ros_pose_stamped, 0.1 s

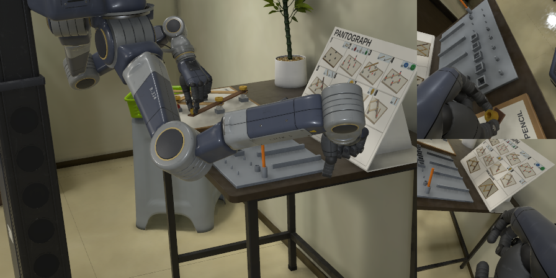R 359 -522 134, 6 30 -95, 70 67 26, 16, tips 18 25 107, 17 69 107, 6 43 74, -10 40 66, -22 39 60. L 402 201 66, 0 1 -100, -5 100 1, 4, tips 16 -33 124, 16 -60 125, 7 -45 63, -10 -43 56, -22 -42 51. Base. Camera -366 -1539 629, 40 86 -33, 90 -44 -6
right_pose: {position: {x: 0.3594, y: -0.5222, z: 0.1337}, orientation: {x: -0.378, y: -0.913, z: -0.153, w: 0.030}}
right_gripper: {position: 0.0158}
right_thumb: {thumb_x: 0.0176, thumb_y: 0.0250, thumb_z: 0.1067}
right_index: {index_x: 0.0175, index_y: 0.0685, index_z: 0.1074}
right_middle: {middle_x: 0.0057, middle_y: 0.0432, middle_z: 0.0743}
right_ring: {ring_x: -0.0098, ring_y: 0.0397, ring_z: 0.0655}
right_little: {little_x: -0.0216, little_y: 0.0386, little_z: 0.0600}
left_pose: {position: {x: 0.4021, y: 0.2007, z: 0.0665}, orientation: {x: 0.023, y: -1.000, z: -0.003, w: 0.001}}
left_gripper: {position: 0.0042}
left_thumb: {thumb_x: 0.0155, thumb_y: -0.0334, thumb_z: 0.1241}
left_index: {index_x: 0.0156, index_y: -0.0603, index_z: 0.1249}
left_middle: {middle_x: 0.0067, middle_y: -0.0449, middle_z: 0.0627}
left_ring: {ring_x: -0.0101, ring_y: -0.0431, ring_z: 0.0556}
left_little: {little_x: -0.0221, little_y: -0.0420, little_z: 0.0505}
base: {forward: 0.0000, left: 0.0000, turn_left: 0.000}

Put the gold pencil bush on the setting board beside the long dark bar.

right_pose: {position: {x: 0.3594, y: -0.5223, z: 0.1336}, orientation: {x: -0.378, y: -0.913, z: -0.153, w: 0.030}}
right_gripper: {position: 0.0162}
right_thumb: {thumb_x: 0.0176, thumb_y: 0.0249, thumb_z: 0.1067}
right_index: {index_x: 0.0173, index_y: 0.0683, index_z: 0.1082}
right_middle: {middle_x: 0.0057, middle_y: 0.0432, middle_z: 0.0744}
right_ring: {ring_x: -0.0099, ring_y: 0.0397, ring_z: 0.0649}
right_little: {little_x: -0.0212, little_y: 0.0393, little_z: 0.0596}
left_pose: {position: {x: 0.4008, y: 0.1988, z: 0.0667}, orientation: {x: 0.023, y: -1.000, z: -0.002, w: 0.000}}
left_gripper: {position: 0.0000}
left_thumb: {thumb_x: 0.0162, thumb_y: -0.0440, thumb_z: 0.1209}
left_index: {index_x: 0.0169, index_y: -0.0507, index_z: 0.1218}
left_middle: {middle_x: 0.0066, middle_y: -0.0450, middle_z: 0.0627}
left_ring: {ring_x: -0.0102, ring_y: -0.0433, ring_z: 0.0555}
left_little: {little_x: -0.0214, little_y: -0.0411, little_z: 0.0509}
base: {forward: -0.0001, left: 0.0000, turn_left: 0.000}
